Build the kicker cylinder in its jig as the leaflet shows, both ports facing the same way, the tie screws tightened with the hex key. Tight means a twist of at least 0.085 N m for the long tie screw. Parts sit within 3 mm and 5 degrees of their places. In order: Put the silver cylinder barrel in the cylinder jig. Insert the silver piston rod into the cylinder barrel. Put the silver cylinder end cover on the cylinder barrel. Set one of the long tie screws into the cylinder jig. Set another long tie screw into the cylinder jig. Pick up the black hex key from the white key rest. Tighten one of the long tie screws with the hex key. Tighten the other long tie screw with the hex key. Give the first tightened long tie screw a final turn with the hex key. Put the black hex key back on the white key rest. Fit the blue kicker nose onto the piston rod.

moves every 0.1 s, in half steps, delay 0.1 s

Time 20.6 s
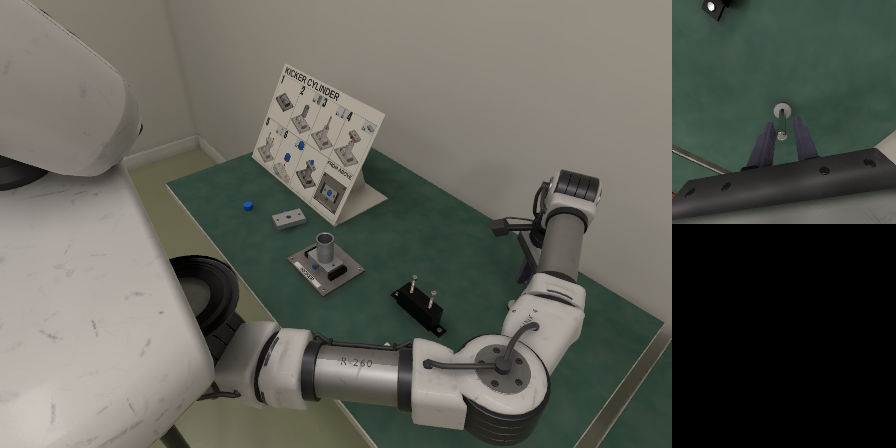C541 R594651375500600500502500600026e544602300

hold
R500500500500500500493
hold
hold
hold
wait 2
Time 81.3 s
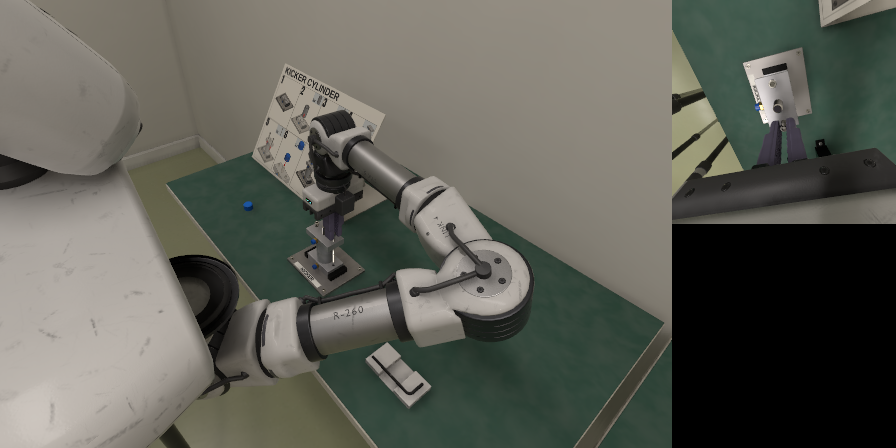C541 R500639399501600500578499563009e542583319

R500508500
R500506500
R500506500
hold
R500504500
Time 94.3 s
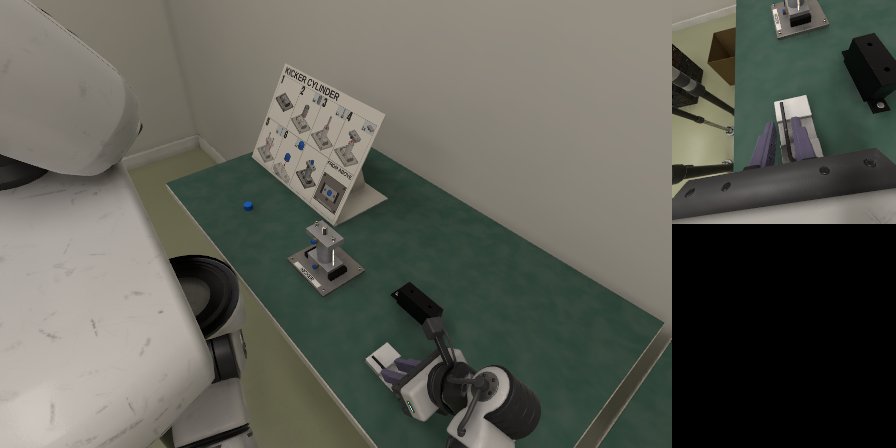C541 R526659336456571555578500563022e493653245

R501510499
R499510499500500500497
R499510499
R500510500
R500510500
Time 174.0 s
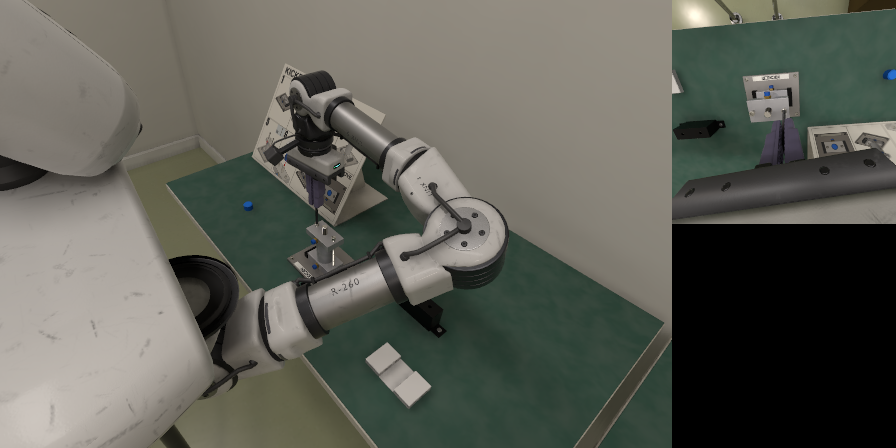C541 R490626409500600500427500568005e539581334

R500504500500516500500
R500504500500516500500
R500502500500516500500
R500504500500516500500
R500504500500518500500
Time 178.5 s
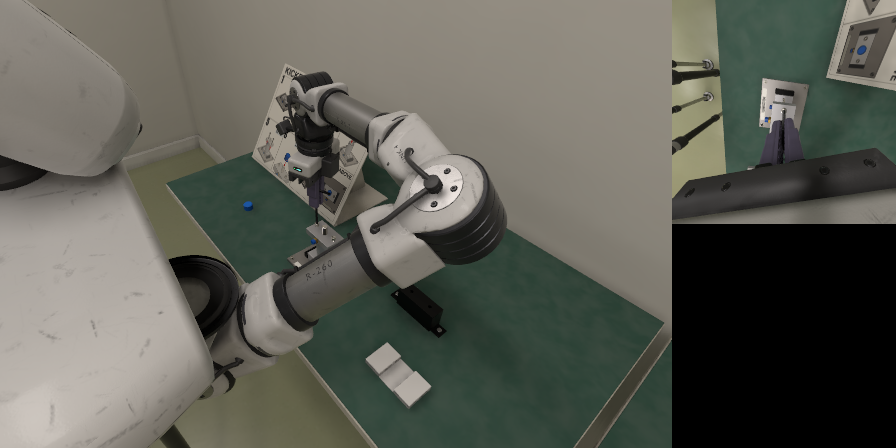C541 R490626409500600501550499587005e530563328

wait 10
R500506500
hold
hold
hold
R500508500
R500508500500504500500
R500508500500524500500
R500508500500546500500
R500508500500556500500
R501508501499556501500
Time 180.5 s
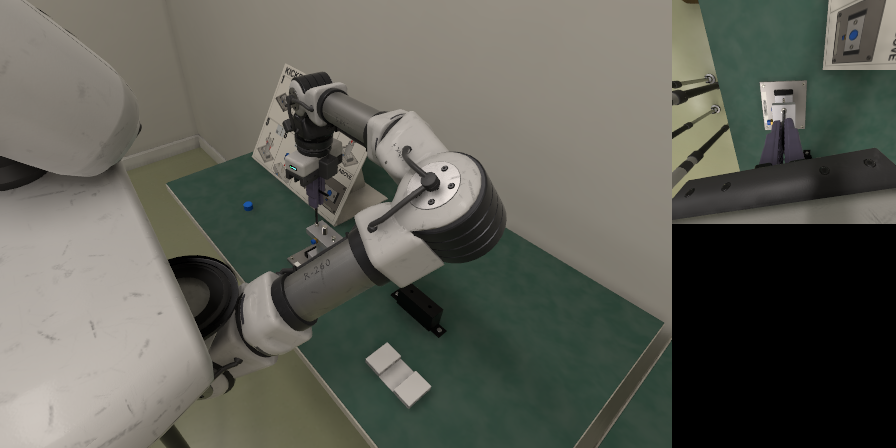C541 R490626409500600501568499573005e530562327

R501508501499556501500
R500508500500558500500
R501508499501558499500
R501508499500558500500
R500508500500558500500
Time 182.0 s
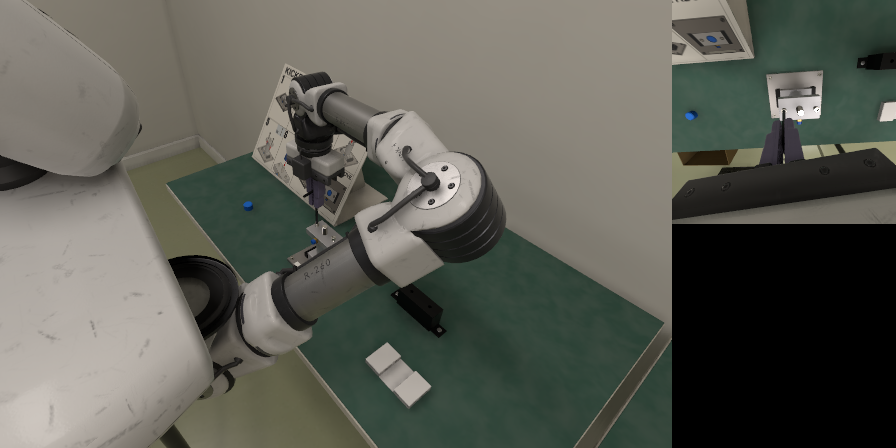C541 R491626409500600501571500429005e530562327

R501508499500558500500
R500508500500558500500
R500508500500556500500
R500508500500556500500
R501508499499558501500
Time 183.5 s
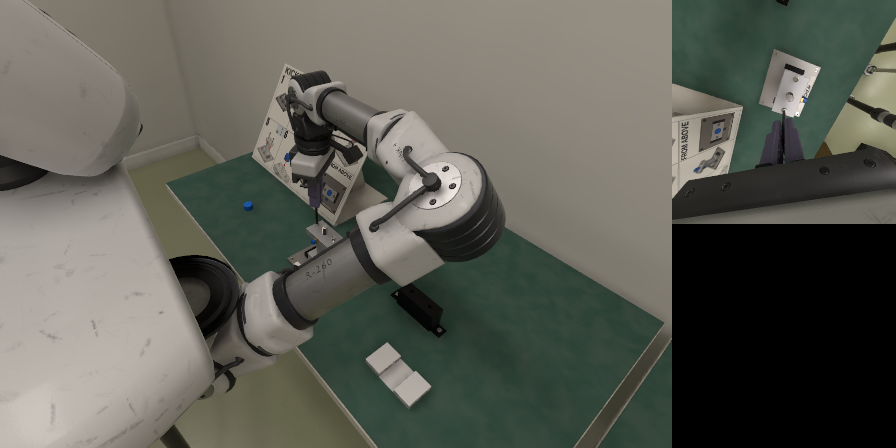C541 R490626409501600500469500405005e530563328

R500494500
R500496500
R500498500
hold
hold
R499500499500474500500e534554518
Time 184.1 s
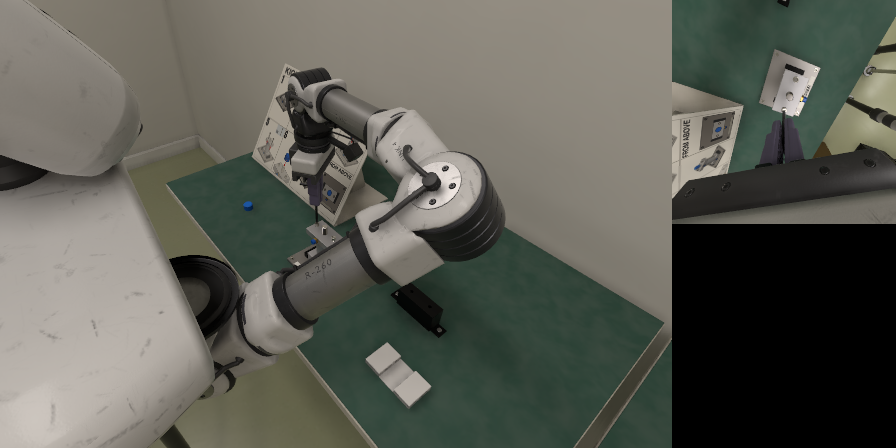C541 R490625409501600500469500405005e530562328

R499500499500446500500e559606535
R503502503499422501500e549604539
R501502501500406500500e528576532
R500500500500400500500
R500500500500398500500
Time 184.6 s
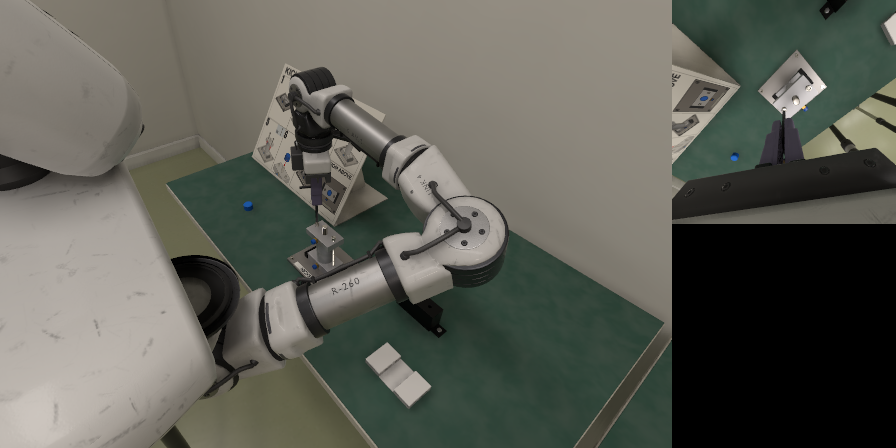C541 R491625409500600500524500403005e540582335

R501502501500398500500e504514507
R499502501501398499500e500502503
R497500500501398499500e500498497
R499500501500398500500e500504503
R500500500500398500500e501506501
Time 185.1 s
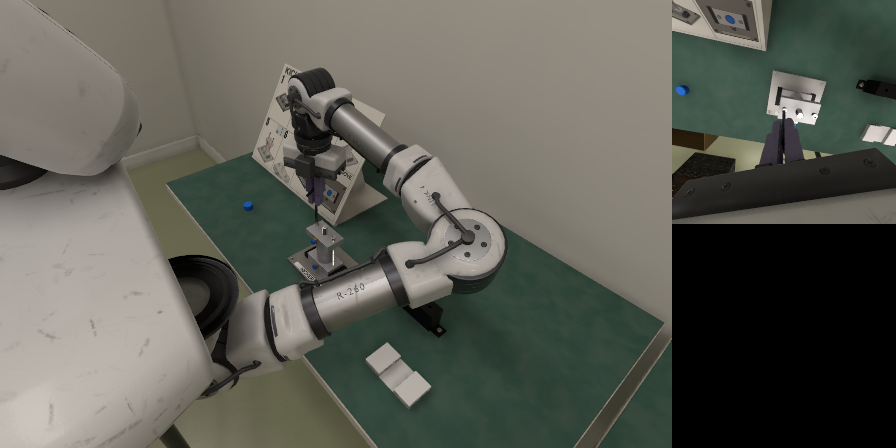C541 R490625409500600501593500464005e541587337

R500500500500396500500e500498497
R501498499500396500500e497490494
R500498500500398500500e499498501
R499500499500398500500e500500500
R499502499500398500500e501506501
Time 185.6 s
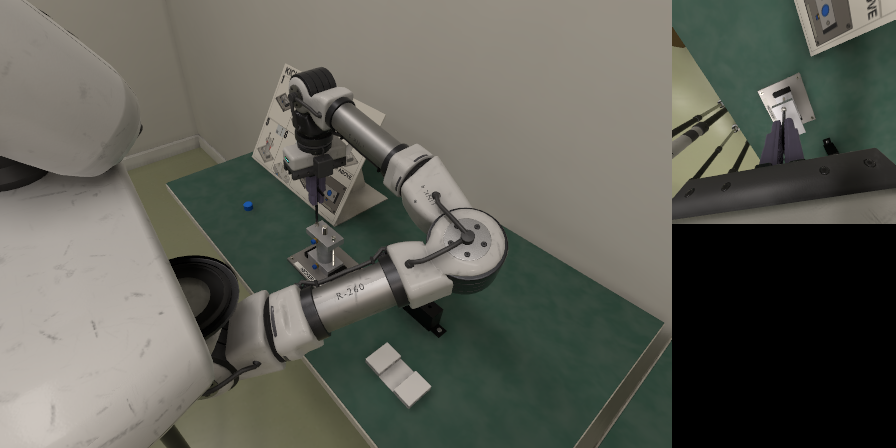C541 R491625409500600501582500557005e541587337

R500502500500398500500e500500500
R500500500500398500500e501502501
R501500499500398500500e499494499
R500500500500396500500e500504503
R500500500500396500500e499498501
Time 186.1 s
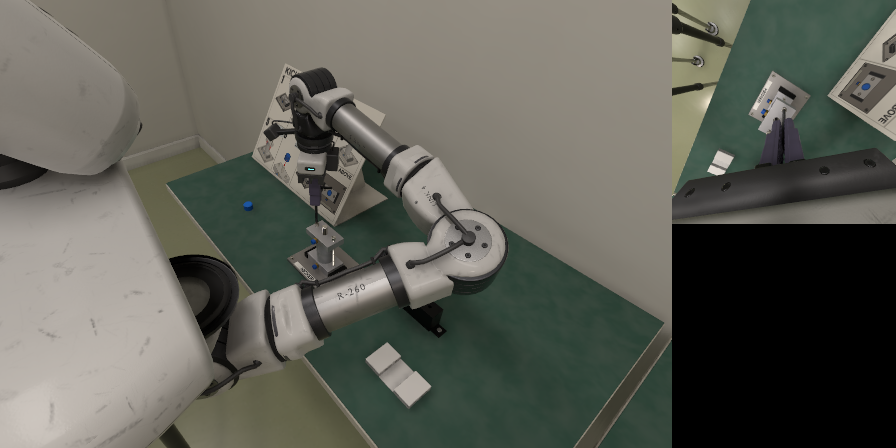C541 R490625409499600500500500600005e541587337

R500500500500398500500e500504506
R500500500500398500500e499496501
R500500500500400500500e497500506
R500500500500414500500e496488498
R500500500500432500500
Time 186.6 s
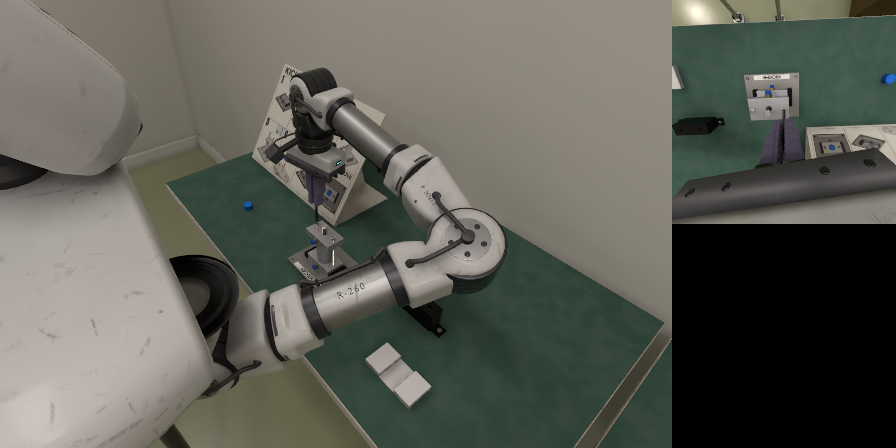C541 R490625409499600500418500557005e541588338

R500500500500454500500e500504503
R500500500500472500500
R500500500500486500500
hold
hold
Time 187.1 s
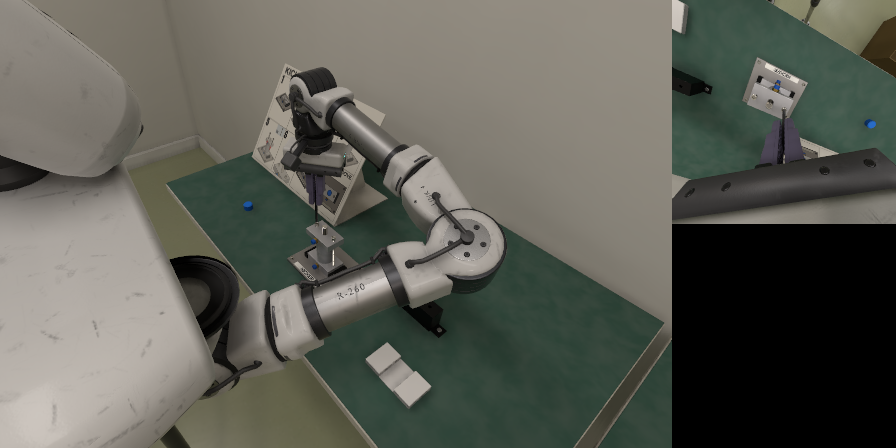C541 R490625409499600499402500521005e541588338

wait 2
R501502499
R501504499
R500504500
hold
R500504500
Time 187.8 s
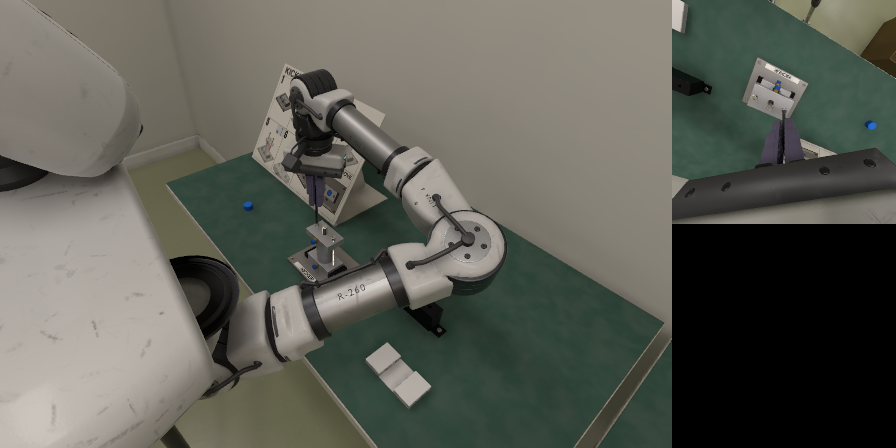C541 R490626409499600499402500521005e541588338

R500504500
R500504500
R500504500
R500504500
R500506500
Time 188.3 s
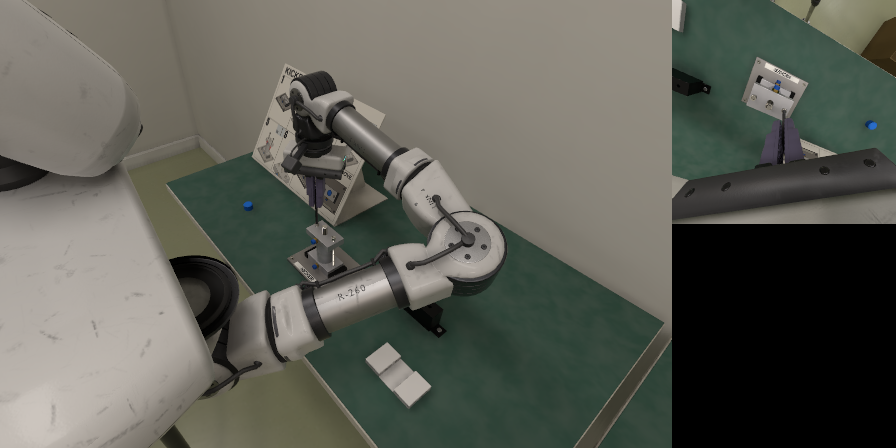C541 R490626409500600500402500521005e541589338

hold
hold
R499502499
R499504499
hold
R500500500500500500500
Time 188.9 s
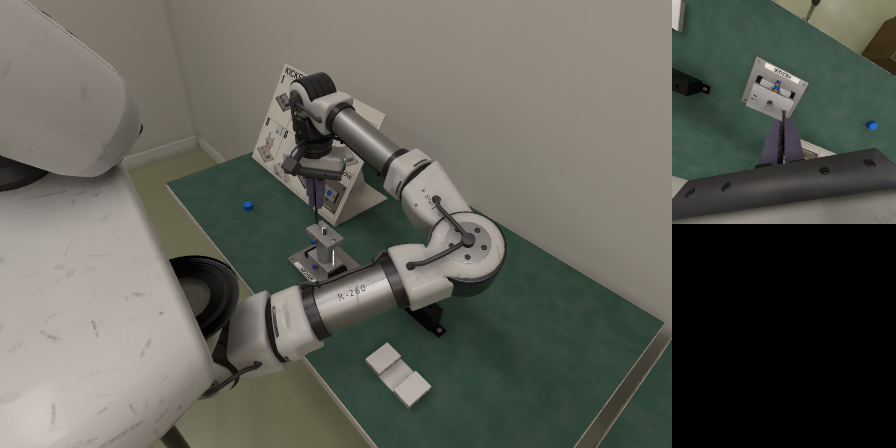C541 R490627409500600500402500521005e542589338

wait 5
R500500500499526501500
R500502500499554501500
R500502500500578500500
R500502500500596500500
R500502500500604500500
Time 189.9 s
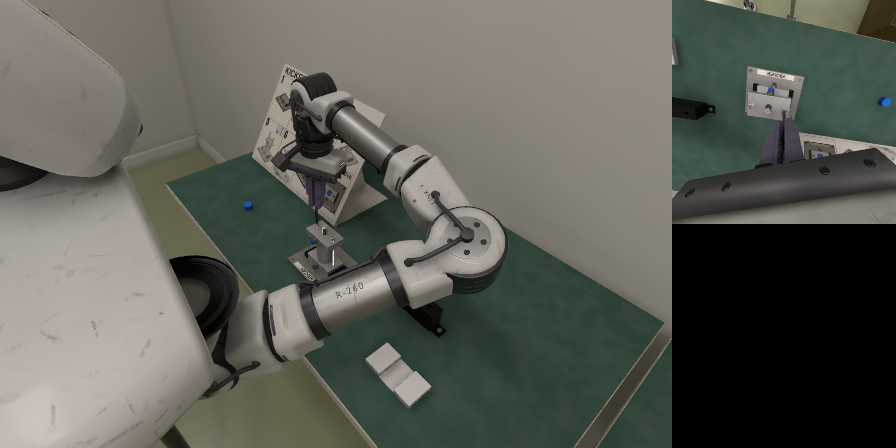C541 R490627409499600500416500554005e540585336

R500502500500604500500e493480493
R500502500500604500500e501504501
R501500501499604501500e501504501
R499502501500604500500e503508503
R500502500500604500500e497496497
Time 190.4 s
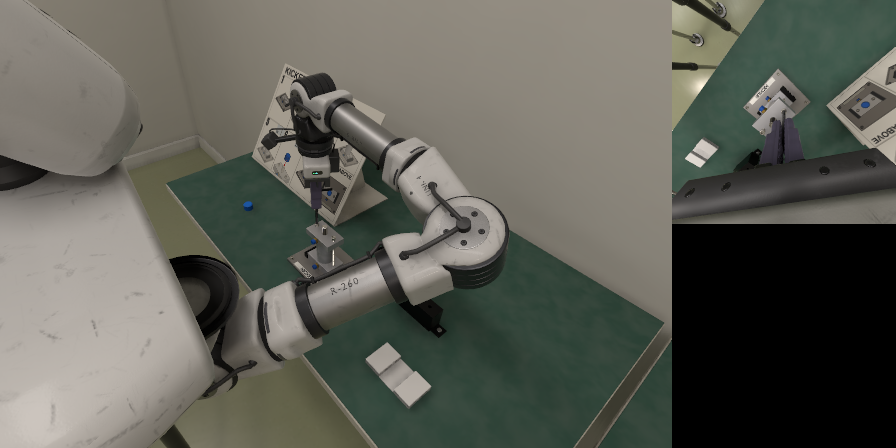C541 R490627409499600500498500600005e539580334

R499502501500604500500e499498499
R499502501500604500500e500500500
R500502500500604500500e501504501
R500502500501604501500e504510502
R501502501500604500500e501500499
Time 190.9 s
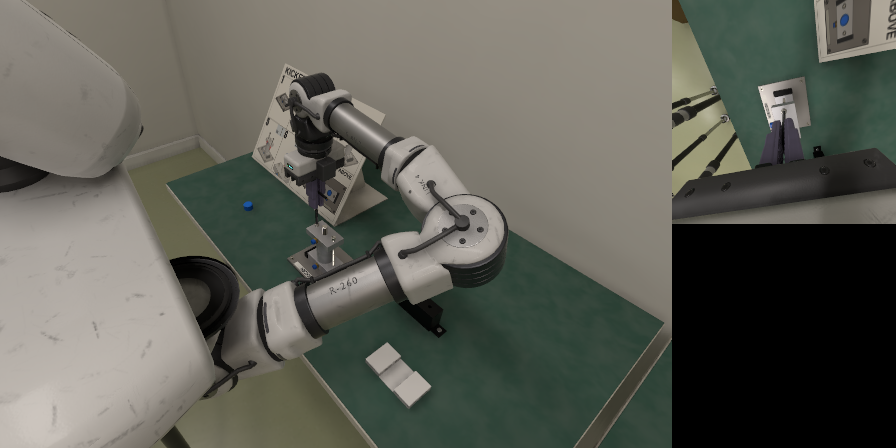C541 R491627409500600500582500557005e539580334

R500502500500604500500e501506504
R500502500500606500500e499496499
R501502501500606500500e500498500
R500502500500604500500e500500500
R500502500501604499500e501504501
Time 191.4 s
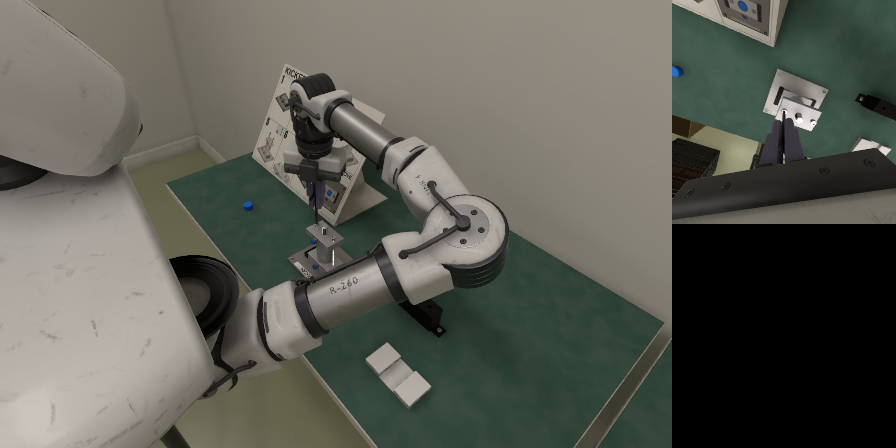C541 R491627409500600500593500462005e539580334

R500502500500604500500e503508503
R500502500500604500500e499500501
R501502499500604500500e497496500
R501502499500604500500e497494497
R500502497500604500500e499498501
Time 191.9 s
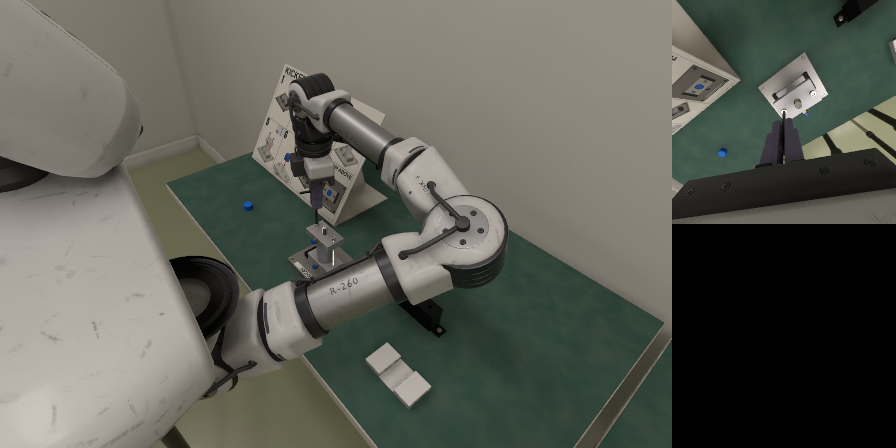C541 R491627409501600500520500402005e539580334

R499502499499602499500e497492500
R500502500497588500500
R501502499499568501500e490478493
R501502499500546500500
R500502500499528499500
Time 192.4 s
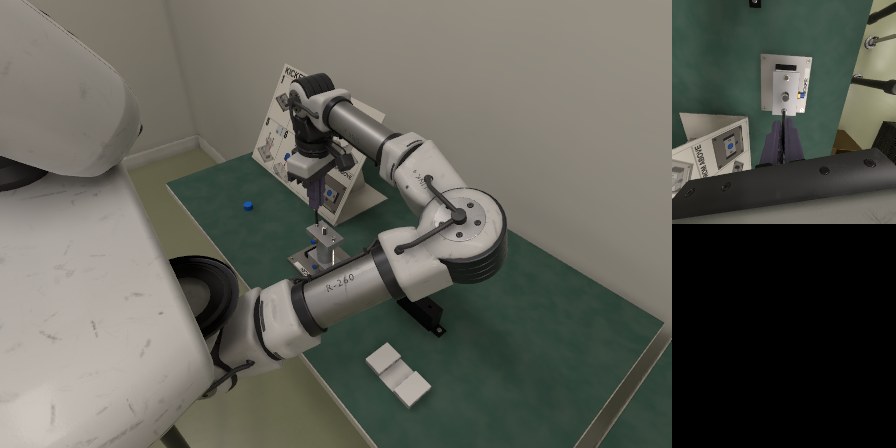C541 R491627409500600500439500420005e538576332

R500502500499514499500
hold
hold
R500498500
R500494500
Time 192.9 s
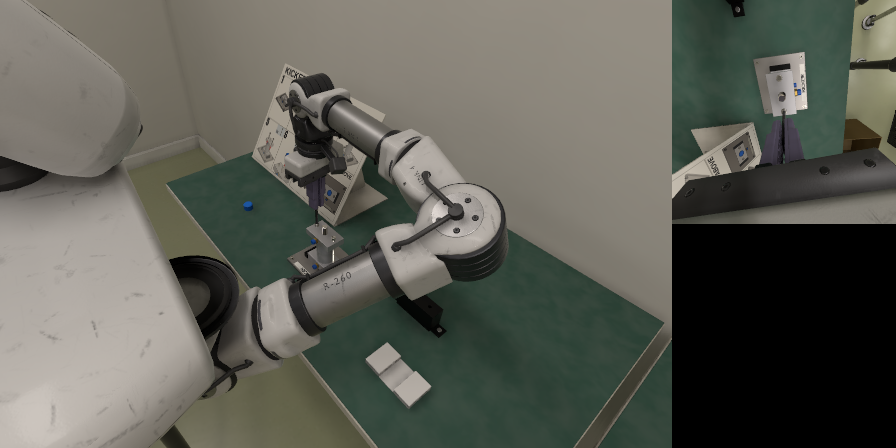C541 R490627409500600500429500430005e537574332

R499490499
R500488497500498500500
R500494500500492500500
R501498501500484500500
R501500501500462500500
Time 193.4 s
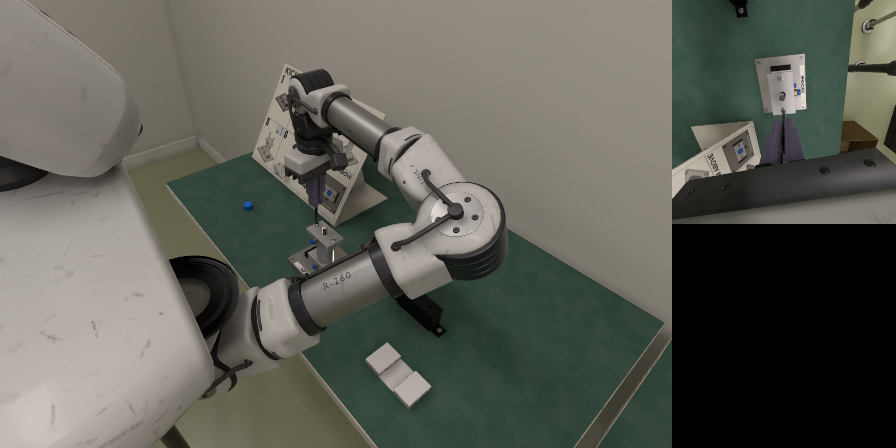C541 R490625409500600499432500426005e536574332

R499500501500438500500
R499502501500416500500e517544520
R501500501500404500500
R501500501500400500500
R500500500500398500500
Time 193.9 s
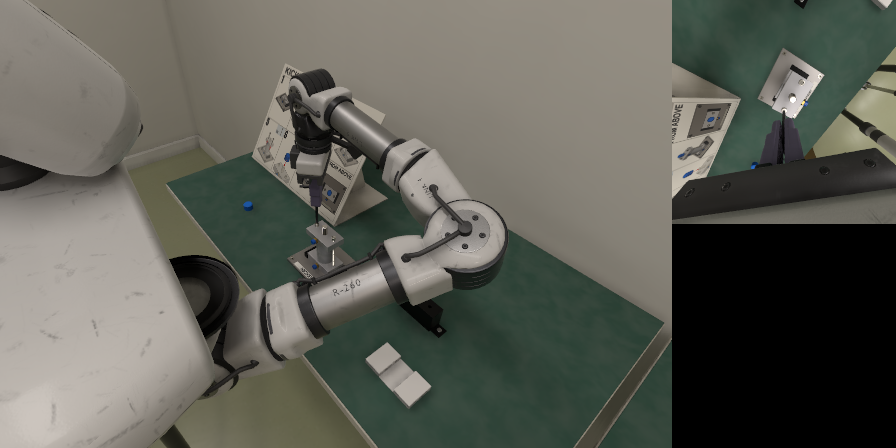C541 R491625409500600500496500400005e540583335

R500502500500398500500e504518507
R500500500500398500500e501506501
R499498501501398499500e500498500
R499500501501398499500e501504501
R500502500500398500500e500500497
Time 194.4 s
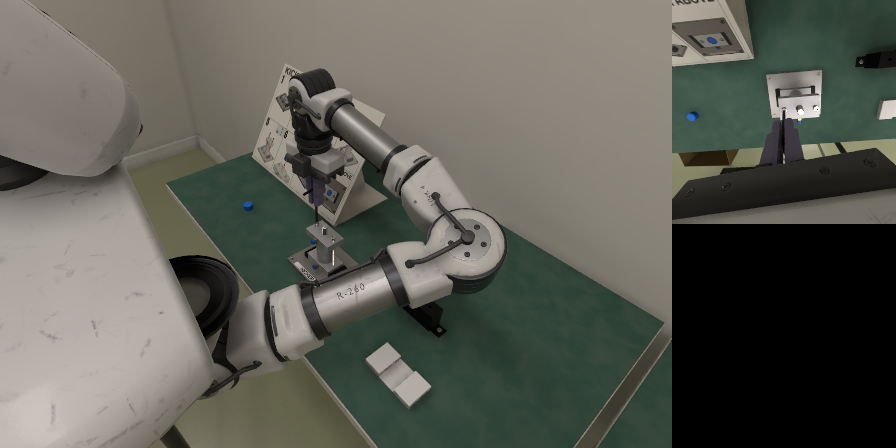C541 R491625409501600501580500440005e541588337

R500500500500398500500e501504499
R500498500500398500500e501500499
R499500499500398500500e499494496
R499502499500398500500e499498499
R500500500500398500500e500500500
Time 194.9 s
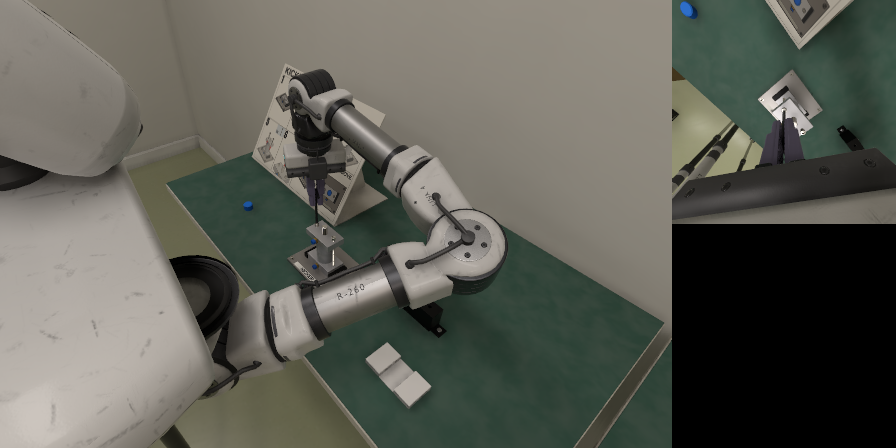C541 R490626409500600501595500531005e541587337

R500500500500398500500e501504501
R500500500500398500500e500500500
R500500500500396500500e500502503
R500500500500396500500e499492496
R500500500500398500500e500502503
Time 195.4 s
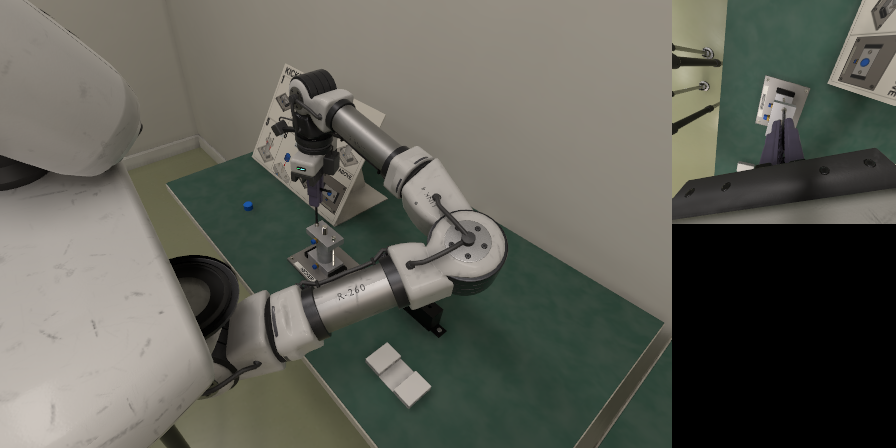C541 R490626409499600501528500596005e541588337

R501500499500398500500e499498501
R500500500500398500500e501508504
R500500500500398500500e499496499
R500500500500398500500e497494500
R500498500499400499500e497490500
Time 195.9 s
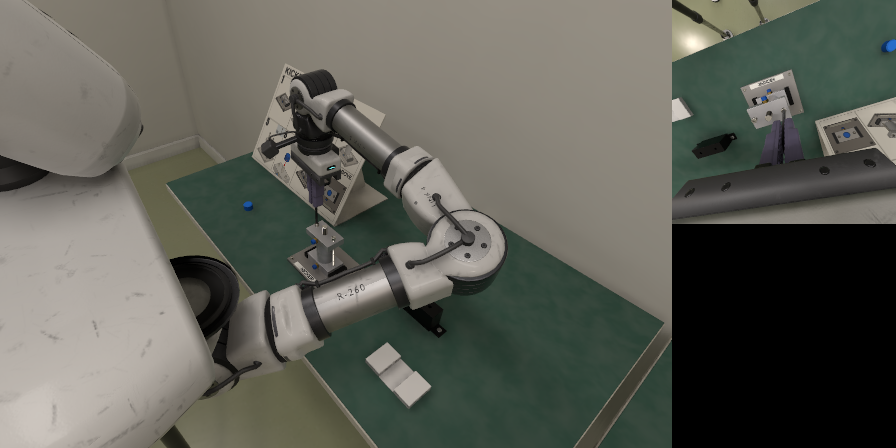C541 R490626409499600500437500578005e541588337

R500500500500414500500
R500500500500434500500e504516507
R500500500500454500500e499496499
R500500500499472499500e495476491
R500500500500486500500
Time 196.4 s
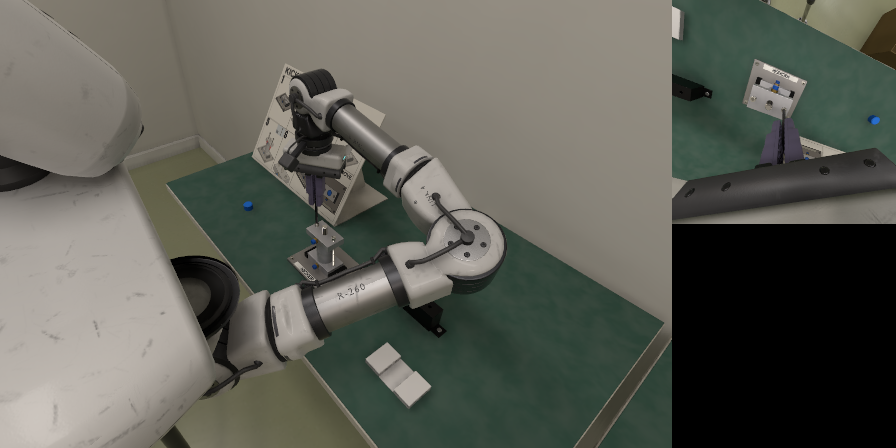C541 R490626409500600499403500525005e541588338

hold
R501500499
R499498499500500500500
hold
R500500500
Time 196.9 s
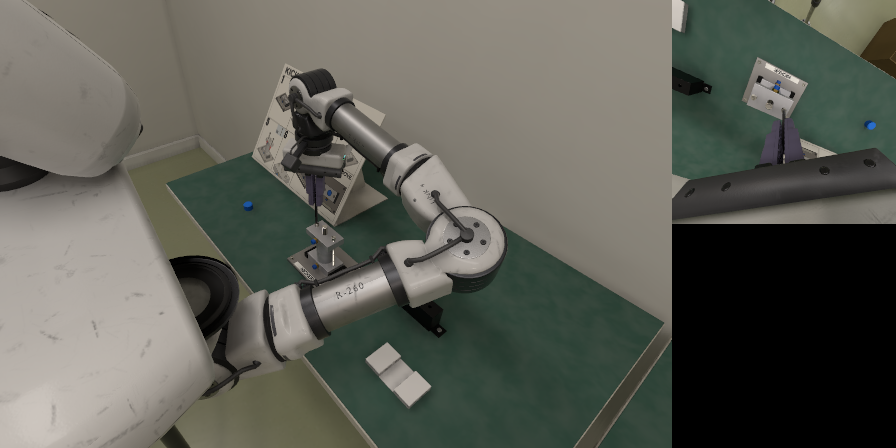C541 R490625409500600499402500520005e541586337

hold
R500502500
R500504500
R500504500
R501504501
R501504501
R500504500
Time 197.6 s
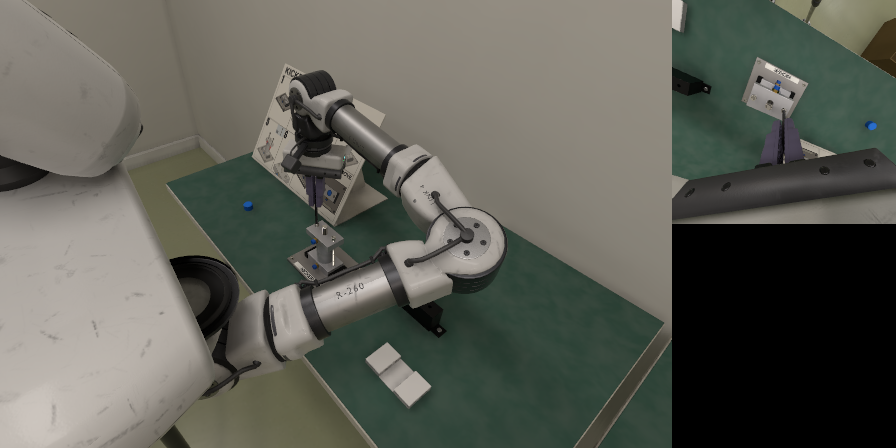C541 R490626409500600499402500521005e541587337

R499504499
hold
R500502500
hold
hold
hold
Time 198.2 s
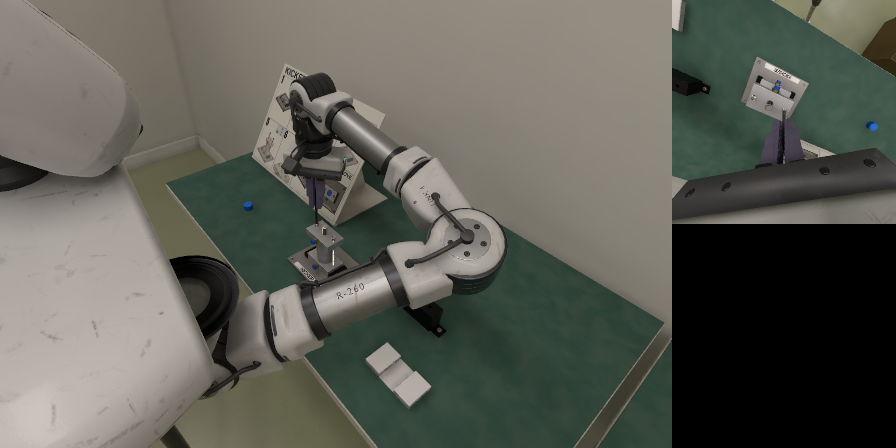C541 R490627409500600499402500521005e541587337

R499500499500522500500
R499502499500548500500e492472489
R499502499500570500500
R500502500499584501500
R500502500499588501500e494484494
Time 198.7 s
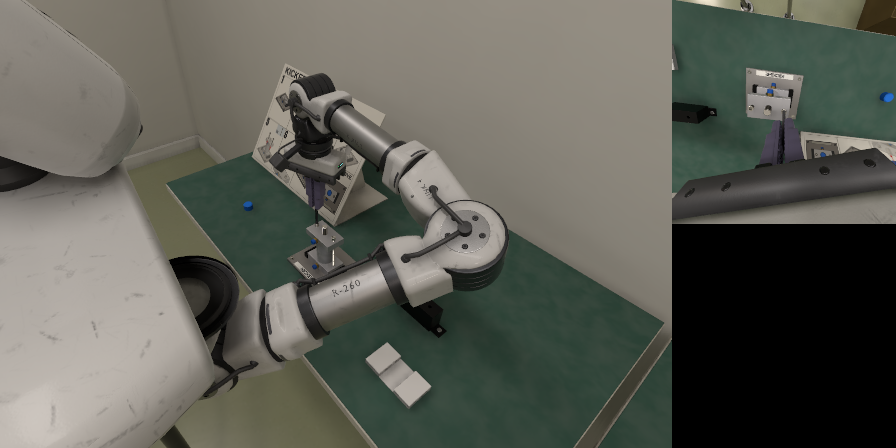C541 R490627409500600500418500557005e540582335

R499502499500590500500e497494497
R499502499500590500500e501506501
R500502500499590501500e500500500
R499502501499590501500e503504503
R497502500500592500500e500500500
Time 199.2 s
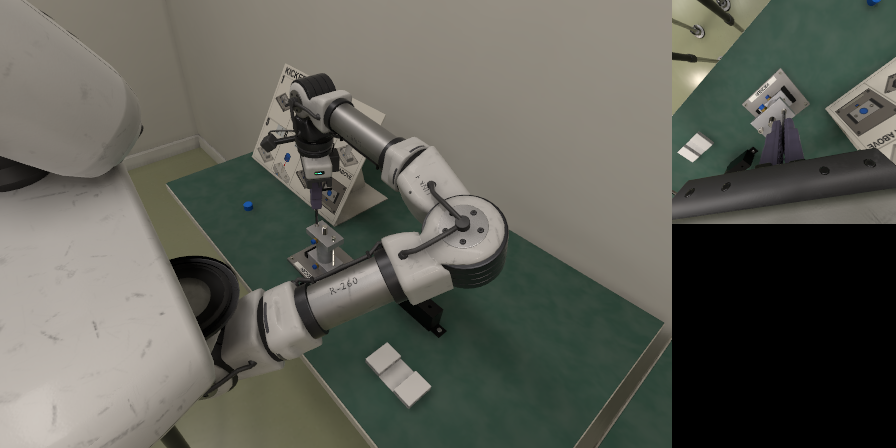C541 R490627409499600500489500599005e539580334

R499502501500592500500e503506500
R500502500500590503500e500502497
R501502501500590503500e503508500
R500502500500590500500e501500499
R500500500500590500500e501504501
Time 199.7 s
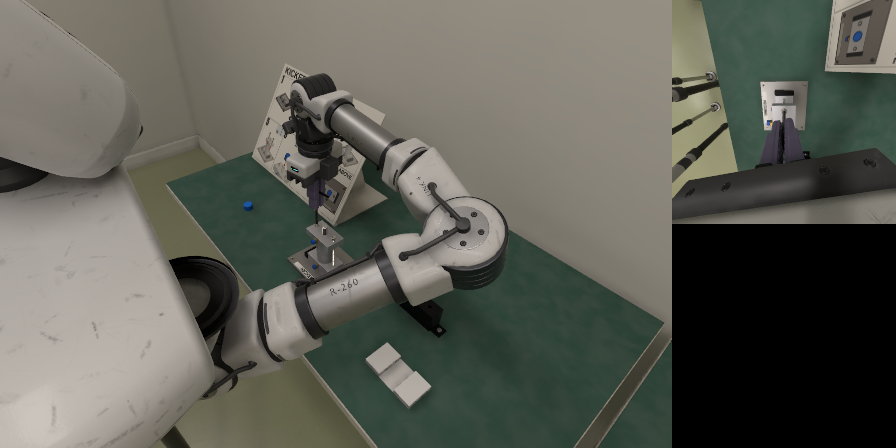C541 R491627409499600500568500573005e539580333

R500500500500592500500e500498497
R500500500500592500500e501504501
R500502500500590500500e500500500
R500502500500590500500e503506503
R501502499500590500500e500500500
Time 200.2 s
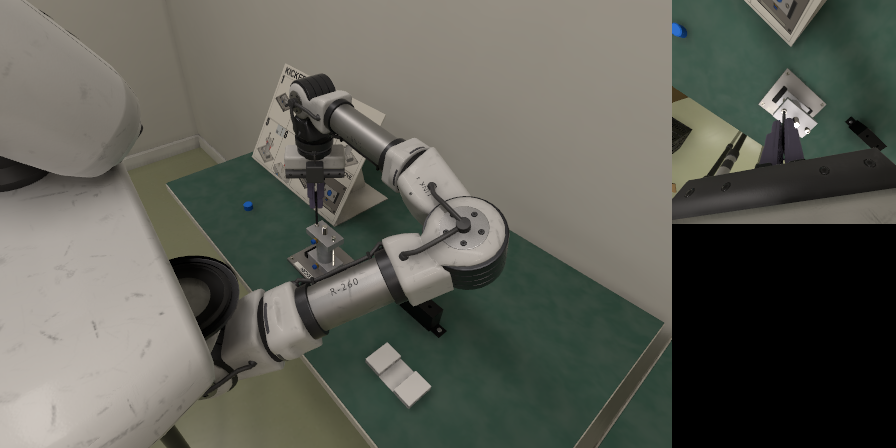C541 R491627409500600501600500496005e539580333

R501502499500590500500e501504501
R501502499500592500500e497498500
R500502500499592499500e496490498
R500502500497590500500e499494501
R499502499500590500500e499498501
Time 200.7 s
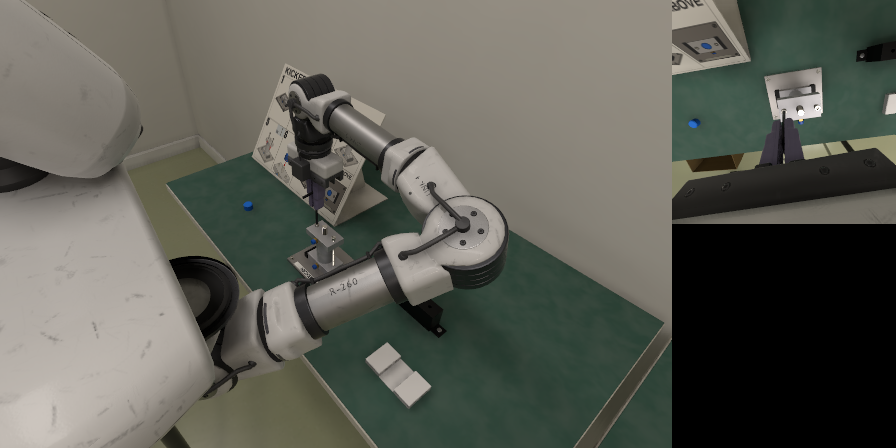C541 R491627409501600501562500422005e539580333

R500502500500590500500e501502501
R501502499499590501500e501502501
R501502499499592501500e501502501
R501502499500592500500
R500500500499588499500e487472493
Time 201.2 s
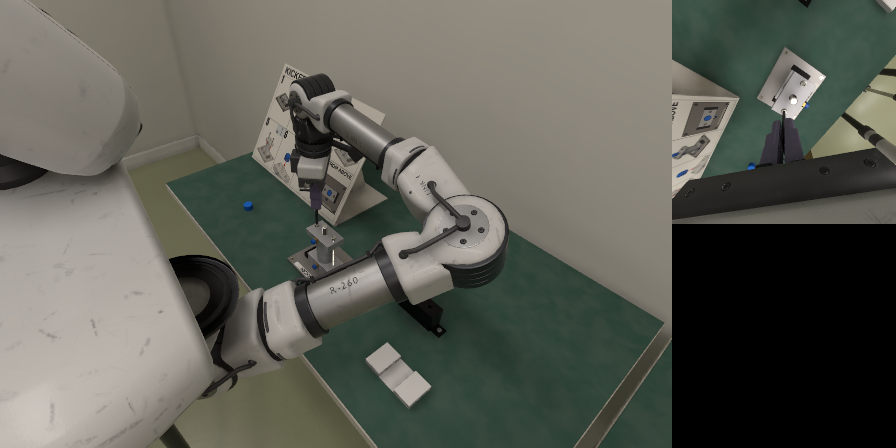C541 R491627409500600500481500402005e539580334

R500500500499576499500e496494501
R500500500499560499500e501504504
R499500499500540500500
R499500499500524500500
hold
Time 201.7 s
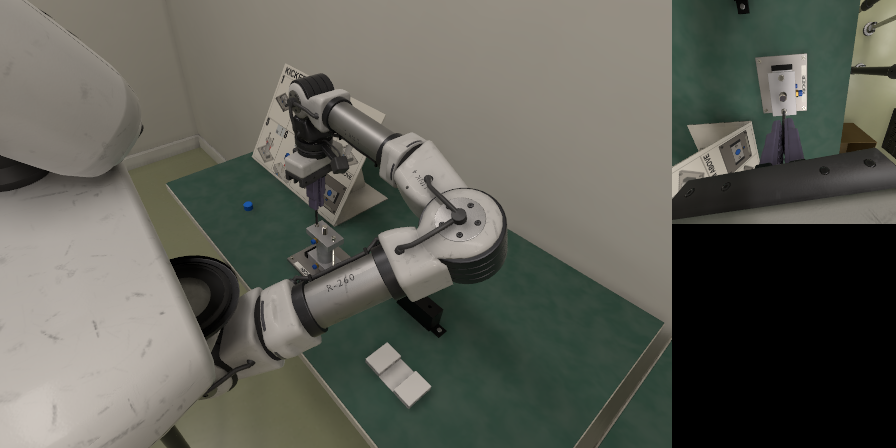C541 R490627409501600500432500427005e538577333

hold
R500496500
R500492500
R500490500
R500492500
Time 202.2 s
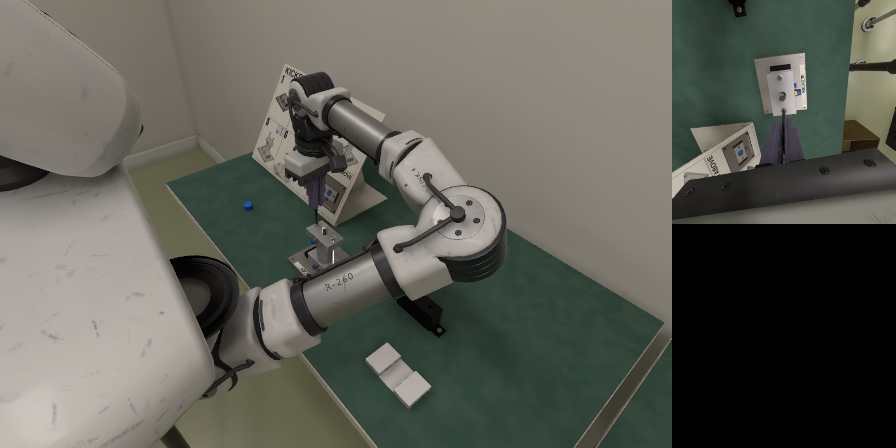C541 R490626409500600499430500429005e537576333

R500496500500494500500
R500498500500484500500
R500500500500462500500
R501502501500438500500e514534512
R501502501500418500500
